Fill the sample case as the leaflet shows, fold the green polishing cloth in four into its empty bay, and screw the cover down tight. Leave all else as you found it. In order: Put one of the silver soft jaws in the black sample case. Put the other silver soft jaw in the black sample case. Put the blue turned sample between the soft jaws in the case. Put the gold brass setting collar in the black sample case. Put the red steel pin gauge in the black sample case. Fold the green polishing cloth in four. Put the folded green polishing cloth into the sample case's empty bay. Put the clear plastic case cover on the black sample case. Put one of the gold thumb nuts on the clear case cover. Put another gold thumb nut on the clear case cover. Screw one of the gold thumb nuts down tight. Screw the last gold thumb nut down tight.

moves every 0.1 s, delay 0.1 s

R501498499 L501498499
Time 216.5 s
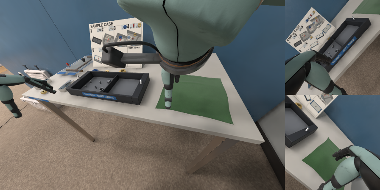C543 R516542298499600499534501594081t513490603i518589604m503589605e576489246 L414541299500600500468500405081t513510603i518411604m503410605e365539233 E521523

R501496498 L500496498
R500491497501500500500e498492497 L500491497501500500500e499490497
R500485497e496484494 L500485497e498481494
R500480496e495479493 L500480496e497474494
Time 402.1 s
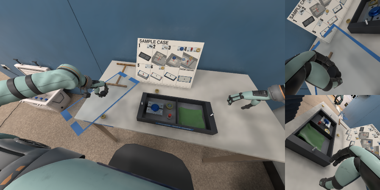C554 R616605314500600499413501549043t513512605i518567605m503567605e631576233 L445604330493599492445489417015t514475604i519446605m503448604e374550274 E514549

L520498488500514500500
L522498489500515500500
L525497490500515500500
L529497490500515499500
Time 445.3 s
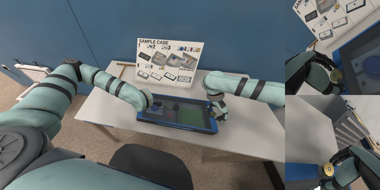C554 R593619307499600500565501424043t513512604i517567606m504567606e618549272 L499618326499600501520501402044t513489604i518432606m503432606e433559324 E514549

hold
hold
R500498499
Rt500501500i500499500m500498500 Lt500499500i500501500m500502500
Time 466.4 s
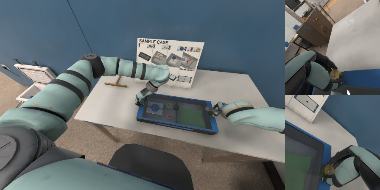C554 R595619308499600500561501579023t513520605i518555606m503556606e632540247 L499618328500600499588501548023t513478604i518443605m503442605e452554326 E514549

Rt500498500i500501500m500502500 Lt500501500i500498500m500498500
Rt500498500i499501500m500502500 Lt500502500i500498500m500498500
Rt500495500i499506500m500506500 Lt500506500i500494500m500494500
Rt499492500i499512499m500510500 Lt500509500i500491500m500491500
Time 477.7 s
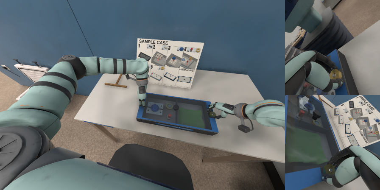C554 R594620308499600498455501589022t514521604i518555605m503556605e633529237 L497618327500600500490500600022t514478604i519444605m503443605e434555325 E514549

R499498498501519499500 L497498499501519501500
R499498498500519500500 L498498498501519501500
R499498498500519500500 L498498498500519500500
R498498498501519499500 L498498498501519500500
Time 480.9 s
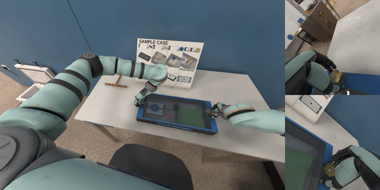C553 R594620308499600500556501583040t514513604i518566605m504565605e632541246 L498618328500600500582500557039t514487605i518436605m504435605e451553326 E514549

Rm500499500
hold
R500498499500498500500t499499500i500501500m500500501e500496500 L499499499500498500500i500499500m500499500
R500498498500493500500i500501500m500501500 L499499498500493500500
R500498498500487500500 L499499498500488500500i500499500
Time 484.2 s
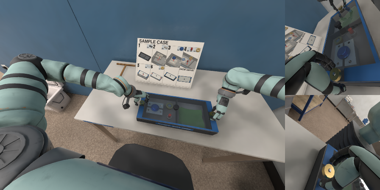C554 R593620307500600501459501409046t512510604i518569605m503569605e621544268 L497618325500600499413499450045t513490605i518432605m504432605e407549316 E514549

R500499499500462499500 L500498500501464500500
R500499499500466499500 L500499499501468501500
R500498499501473499500t500501500i500499500m500499500 L500499499501474501500t500499500i500501500m500501500
R501498499501480499500t500504500i500498500 L500499499501480501500t500496500i500502500
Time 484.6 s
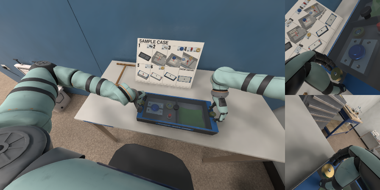C554 R593620307500600501515501401046t512510604i518569605m503569605e618545272 L498618325500600499450500413045t513490605i518432605m504432605e413557318 E514549

R503499499500485499500t500501500i500499500 L500499498501485501500t500499500i500501500
R502499500500491499500t500504500i500498500m500499500 L500499498501491501500
R500499499500496500500t500499500i500499500m500499500 Lm500501500
Rm500499500
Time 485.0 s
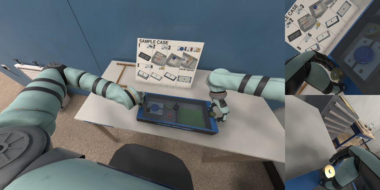C554 R594620307501600502538501408042t513513604i518567605m504568605e618545272 L498618325500600500472500404042t513488605i518433605m504432605e419559320 E514549

R500498499
hold
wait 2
L500499500
hold
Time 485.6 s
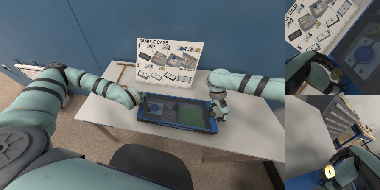C554 R594620307500600502539501408042t512512604i518567605m504567605e618545272 L498618325500600500472500404042t513488605i518433605m504433605e419559320 E514549

L500499499
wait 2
R499499500t500501500 L500499499t500499500
R498499501t501506500i500497500m500498500 L501499499t500494500i500503500m500502500
Rt500502500i500498500 Lt500498500i500502500
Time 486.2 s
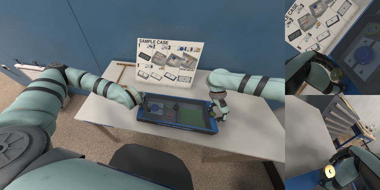C554 R594620307500600501539501408042t512512604i518566605m504567605e618545272 L498618325500600500472500404042t513488605i518433605m504433605e420560320 E514549

Rt500505500i500495500m500495500 Lt500495500i500505500m500505500
R500498499t500504500i500496500m500495500 Lt500496500i500505500m500505500
Ri500496500m500495500 Lt500496500i500505500m500505500
Rt500503500i500496500m500495500 Lt500496500i500505500m500505500
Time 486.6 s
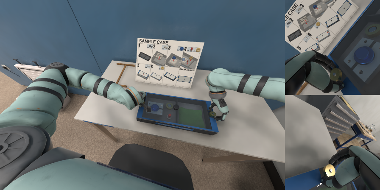C554 R594620307500600501539501408032t513517604i518561605m504562605e617545273 L498618325500600500472500404031t513483605i518439605m504438605e420560321 E514549

Rt500503500i500496500m500495500 Lt500496500i499500500m500505500
Rt500504500i500496500m500495500 Lt500495500i500499500m500502500
Rt500499500i500496500m499500500 Lt500495500i500499500m500499500
Ri500496500m500501500 Lt500498500i500502500m500501500
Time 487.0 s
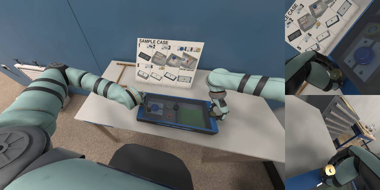C554 R594620307500600501539501408026t513519604i518557605m503558606e617545272 L498618325500600500472500404026t513479605i518439605m504441605e420560320 E514549

Rt500505499i500498499m500498499 Lt500492498i500507499m500505499
Rt501513497i499494498m501495498 Lt501485495i500512497m500508497
R499499500500502500500m500495499 L500499500500501500500t501487496i500510498m500507498
R499498499500508500500t501510498 L500498499500508500500t501486496i499510498m500507498
R499498498500515500500t501511498i500493498m500495499 L499498499500515499500i499508498
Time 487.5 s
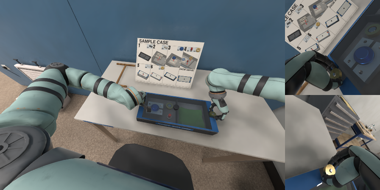C554 R594620307500600501538501407023t513521604i518556605m503557605e617545273 L498618325500600500471500404023t513477604i518442605m503442605e420560320 E514549

R499499498500519500500t501513497i500492498 L499499499500518499500
R499499498500519500500 L499499499500519500500t501484495i500509498
R499499498500519500500 L499498499500519500500t500485496i500508498e488490496
R499499498500519500500t501514496m500495498e501496498 L500498499500519500500
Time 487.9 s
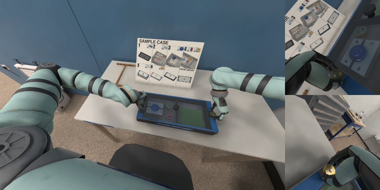C554 R594620307501600501513501401023t513521604i518556605m503557605e618545272 L498618325500600500448500415022t514477604i518442605m503443605e414558318 E514549

R499499498500519500500t501516496i499490497m500494498 L500498499500519500500t500484495i499509498m501507498
R499499498500519500500t501518495i499489497 L499498499500519499500t500485496i499508498m501506498
R499499498500519500500t500513497i499492498m501496499 L499498498499519499500
R499499498500519500500t501515496i499492498m501495499 L499498498500519500500
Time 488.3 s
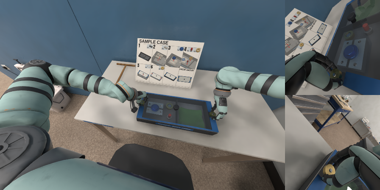C554 R594620307501600501483501401022t513521604i518555605m503556605e619544271 L498618325500600500425500434022t513477605i518442605m503443605e409554316 E514549

R499498497500519500500t501517495i499490497m501495498 L499499498500519500500
R499498497501519500500t501519494i499489496m500494497 L499499498500519500500t500486496
R498499498501519500500t501520494 L499499498500519500500
R498499498500519500500i499490497m500494498 L499499498500519500500
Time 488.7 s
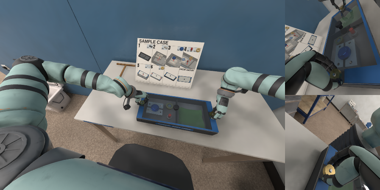C554 R593620307502600501455501411022t513520604i518555605m504556605e622544267 L497618325500600500409500458022t513477604i517442605m503442605e407549315 E514549

R499498498500518500500 L499498498500519500500
R499498498500518500500 L499498499500519500500
R499498498500519501500 L500499499500519500500t502485496m501507498
R499498498500519501500 L500499499500519500500t502486496
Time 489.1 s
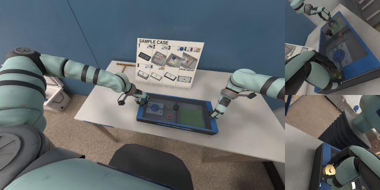C554 R593620307502600500431501427022t512521604i518555605m503556605e624544263 L497618325500600500401500486022t512477604i517442605m503442605e409543316 E514549

R499498498501519500500e505497492 L499498499500519500500t501484495
R498498498501519500500 L499498498500520500500t500485496
R498498499500519500500 L500499498500520500500
R498498499500519500500 L500499498500519500500
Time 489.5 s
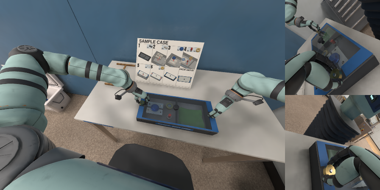C554 R593620307502600500413501451022t512521604i518555605m503556605e627543258 L497618326500600500401500516022t513478605i517442605m503442605e411543318 E514549

R498498498500519500500 L499499498500519500500t501483495i500508498
R498498498500519500500t503518495i499491497 L499499499501520500500t501480494i500509498m501507498
R498498498501519500500t504520494i499490497 L499499499501520500500t501479493i500510497m501508497
R498498499501518500500 L499499499500519500500
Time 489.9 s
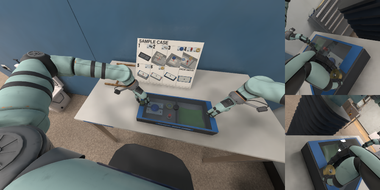C554 R593620308502600499402502479022t512520604i518554605m503556605e630542252 L497618326500600500410500544022t513478605i518443605m503443605e413548319 E514549

R498498499500518501500t503518495i499492497 L499499498500519500500m500508497
R498498499500519501500t503520494i499490497e503494490 L499499498500519501500i499510497
R498498499500519500500 L499499498500519501500
R498498499500519500500 L499499499500519500500
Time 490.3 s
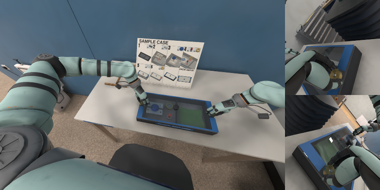C554 R593620308501600499400501508022t513520604i518554605m503556605e632540246 L497618327500600500427501568022t513478605i518443605m503443605e418551321 E514549

R499498499501519500500t502518495i500491497m501495498 L499499499501519500500e516501505
R499498498501519500500t502520494i499490497m501494498 L499499499501519500500
R499498498500519500500t502517495i499492497m500495498 L498499499500519501500
R499498499500518500500t502515496i499493498m500495498 L498499499500519501500
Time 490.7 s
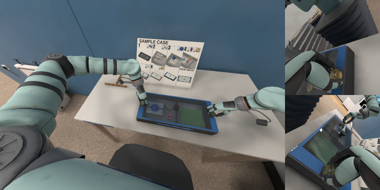C554 R593620308501600499407501537022t512521604i518555605m503556605e633537241 L497618327501600500450501586022t513478605i518443605m503443605e424552323 E514549

R499498499500519500500t503517496i500492498m500494498 L499499499501520500500
R499498499500519500500t502514496i500492498m501495498 L499499499501520500500t501482494i499508498m501507498
R499498499500519500500t502513497i499493498 L499499499500519501500t501480494i499509498
R499499499500519499500t502515496i499491497m501494498e497487503 L499499499501519501500t501479492i499510497m501508497
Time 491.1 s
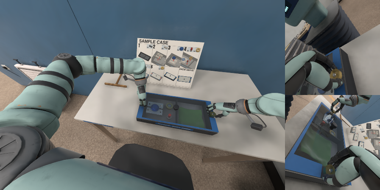C554 R593620308500600498422501562022t513521604i518556605m503557605e634534237 L497618327501600500478501597022t513478605i518443605m503443605e431553325 E514549

R499499499500519499500t502513497i499492498 L499499499501519500500t501479493
R499498499500519500500m500494498 L498499499500519500500
R499498498500518500500e498494502 L498499499500519500500
R498499499500518500500t502515496i499490497m500493498 L499499499501519501500
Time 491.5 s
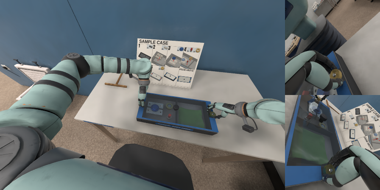C553 R594620309500600498443501582023t513521604i518556605m503557605e632528239 L498619328501600499507501600022t513478604i517443605m503443605e438553326 E514549

R499499499500519500500t502517495i499488497 L499498499501519501500
R499498499500520499500t502519494i499488496m501492497 L499498499501519500500t500485496i500506499m501506498
R499498500500520499500 L499499499501519500500t500483495i500507498e514496501
R500498500501520500500t503518494 L499499499500519500500t500481494i500509498m501507498
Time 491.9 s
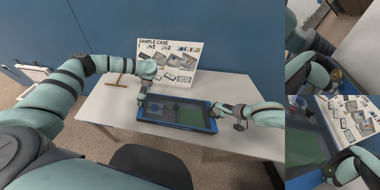C554 R593620308499600498468502595022t512522604i518556605m503557605e633532235 L498618328500600500535500594022t513478605i518443605m503443605e444553326 E514549

R500498500501519500500 L499499499500519500500t500483495i499508498
R499499500500519499500t502516495i499490497m500493498 L499498499501519500500t500481494i499509498
R499499500500520499500t501514496i499491497m500494498 L498498499501519500500t500479493i499510497m500508497
R499498499500520500500t501512497i500492498 L498499499500519500500t500481494i499509498
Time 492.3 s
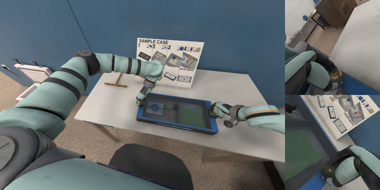C554 R594620309499600499498501600022t513522604i518556605m503557605e634535236 L498618328500600500561500579022t513478605i518443605m504443605e449551326 E514549

R499498499500519500500m501495499 L499499499500519500500t500479493i499510497
R499499499500519500500e497503515 L499498499500519500500
R498499499500519499500t500513497 L499498498500519500500t500482495i500508498m501507498
R498499499500519499500 L499498498501519500500t500480493i500510497
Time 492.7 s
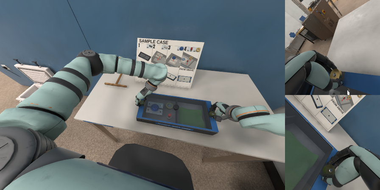C554 R594620308498600499527501596023t513521604i519556605m503557605e633537240 L498618328500600499582500558022t513478604i517443605m503443605e452551326 E514549

R499499499500519500500t501515496i499491497m500494497 L499498499501518500500t500479493m501508497
R499499499500517500500t502517495i499490497m500493497 L499499499500517500500
R499499499500511500500t502519494i499489496m500492497 L498499499500511500500t500482494i499508498m501507497
Rt502512497i499493498m501495499 L498498499t499485496i499506499m501506498
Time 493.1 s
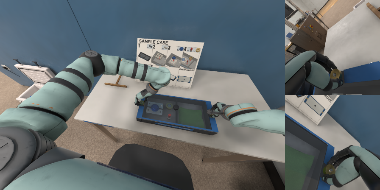C554 R594620308498600500553501585022t512521604i519556605m503557605e632540246 L499618328500600499595500533022t513478604i518443605m503443605e454552326 E514549

Lt500484495
Rt502513496i499492498m501494498 Lt500481494i500508498m501507498
Rt501511497i499493498m500495498 Lt500485496i500507498m500505498
Rt500504499i500498499m500498499 Lt500495499i500502499m500502499
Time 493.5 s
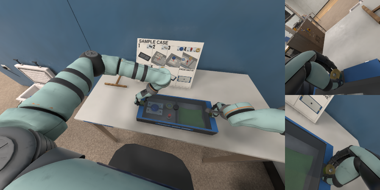C554 R594620308498600500556501583023t513521604i519556605m504557605e632540247 L499618328500600500596500530022t513478605i518443605m504443605e454551326 E514549

Rt500499500i500501500m500501500 Lt500501500i500499500m500499500
Rt500499500i500501500m500502500 Lt500501500i499498500
Rt500498500i500502500m500502500 Lt500502500i499498500m500498500
Rt500498500i500502500m500502500 Lt500502500i500497500m500497500
Rt500494500i500506500m500505500 Lt500506500i500494500m500494500
Rt500492500i499509500m500508500 Lt500509499i500492500m500492500
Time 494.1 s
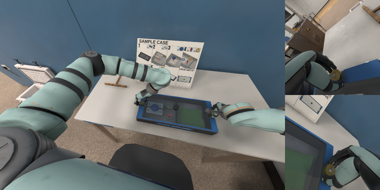C554 R594620308498600499556501583028t513519604i519559605m503560605e632540247 L499618328500600500595500530029t513482605i517440605m503440605e454551326 E514549

Lt500507500i500494500
L499499499
hold
hold
R499498499500499499500t500499500i500501500m500501500 Li500499500m500499500
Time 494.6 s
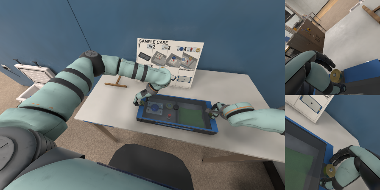C554 R594620308498600499556501583044t513511604i518567605m503568605e632540247 L499618328500600500595500530044t513490605i517433605m503433605e454552326 E514549

R500498499500496499500 L499499498500496500500
R501498498500491500500 L499499498500491500500
R500499498500485500500 L499499498500485500500
R499499498500479500500 L499499499500478500500
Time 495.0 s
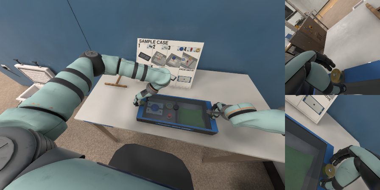C554 R595620308499600499550501587045t513511604i518568605m503569605e632539245 L499618327500600500593500536045t513490605i517432605m503432605e454551326 E514549

R499498499500472500500 L499499500500471500500
R498498499500466501500 L499499500500466500500
R498498499500464501500 L499498499500464499500
R499498499500464500500e500486492 L499498499500464499500
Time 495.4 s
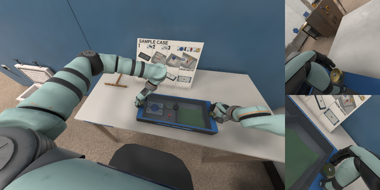C553 R594620308499600498511502599045t513511604i518568605m503569605e634537237 L498619328499600500570501571045t513490605i517432605m503432605e451551326 E514549

R499498499500467500500 L498499499500467500500
R498498499500470501500e494481511 L498499499500471500500
R498498499500474501500 L499499499500474499500
R501497501500479500500e493483515 L499499500500477499500
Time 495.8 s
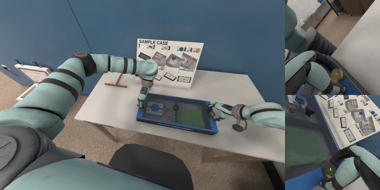C553 R594621308500600498460502592045t513511604i518568605m503569605e633530237 L498618328499600500526500597045t513490605i517432605m503432605e443552327 E514549

R501497502500481500500 L499498500500480500500
R499498500500481500500 L499498499500482500500
R498498498500478500500 L499499498500479499500
R499498498500471500500 L499499499500471499500
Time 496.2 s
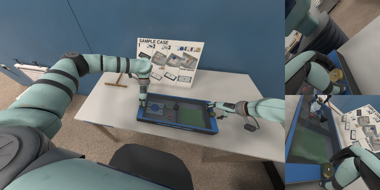C554 R594620309501600498434502576045t513511604i518568605m503569605e633529239 L498618327500600500493500600045t513490605i517432605m503432605e436552325 E514549

R498498499500466501500 L499498500500466500500
R498498500500464501500 L498499500499464500500e472496493
R498498500500463500500 L498499500500463499500
R499498499500463500500e493508526 L498499500500463499500
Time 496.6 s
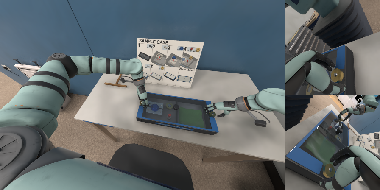C554 R593620309501600499406501535045t513511604i518568605m503569605e633537242 L498618327499600500446500584045t513490605i517432605m503432605e425552323 E514549

R500499498500464500500 L498499499500463499500
R500499498500464499500 L499499499500463500500
R499499499500463499500 L499498498500463500500e484482493
R499498500500463499500 L499498499501463500500
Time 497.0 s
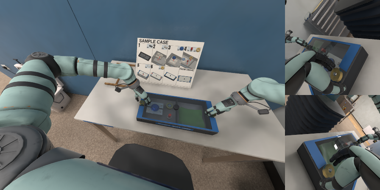C554 R593620308501600500402501479045t513511604i518568605m503569605e630541252 L497618327499600500409499541045t513490605i517432605m503432605e414548319 E514549

R500498499499464498500 L499499499501463500500
R500499499499466498500 L499499497500465499500
R500499499500466499500e486501523 L499498497500466499500
R500499499500465499500 L500499498500465500500
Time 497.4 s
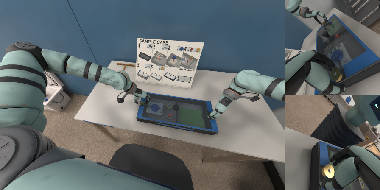C554 R593620308501600500428500431045t513511604i518568605m503569605e625544263 L497619326499600500401499487045t513490605i517432605m503432605e411540318 E514549

R499498500500464498500 L499499500501463499500
R499498500500464498500 L499498500501462499500
R500499499500464499500 L500498500501462500500
R500499498500464499500 L501499500501462501500
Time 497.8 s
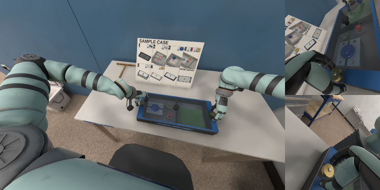C554 R593620307501600501475501403045t513511604i518568605m503569605e620544270 L498618326500600499423500436045t513490605i517432605m503432605e409550317 E514549

R500499499500465499500 L501499499501464501500
R500499499500470499500e494496507 L500499499501470501500e525510509
R499499499500477500500t500501500i500499500 L500499499501476501500t500499500i500501500
R500498499500483500500t500505500i500497500m500498500 L500499499501481501500t500494499i500504500m500502499
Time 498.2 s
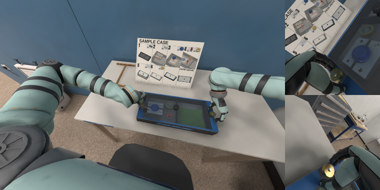C554 R593620307501600501527501404045t513511604i518568605m503569605e617544273 L498618326501600499466500406045t513490605i517432605m503432605e418556320 E514549

R502498499500487500500t500501500i500499500 L500499498500487501500t500499500i501500500m500501500
R502499499t500505500i500497500 L501499498500493501500t500494499i500504500m500503500
Rt500499500i500500501 Lt499502500i500499500m500500501
hold
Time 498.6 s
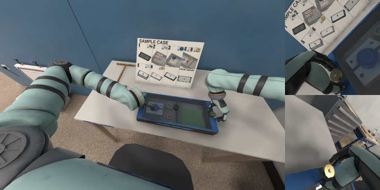C554 R594620307500600501545501411041t513513604i518566605m503567605e617544273 L499618326500600500486500401040t513487604i518434605m503433605e424558322 E514549

Ri500501500 Lm500499500
Rt500500501i500499499 Lt500499500i500501500m500501499
R499498499501500499500t500505500i500496499m500498500 Lt500499500
Rt500503500i500497500m500497500 L499498500t500497500i500503500m500504500
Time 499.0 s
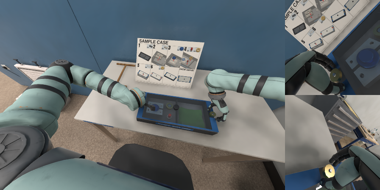C554 R594620307500600501545501411041t512513605i518566605m503567605e617544273 L499618326500600500486500401041t513487604i518434605m503434605e425558322 E514549

R500498499t500505500i500496501m500495500 Lt500495500i500505500m500504500
Rt500504500i500496500m500495500 Lm500504500
Rt500504500i500495500m500495500 Lt500496500i500505500m500505500
Rt500504500i500494500m500495500 Lt500496500i500504500m500505500
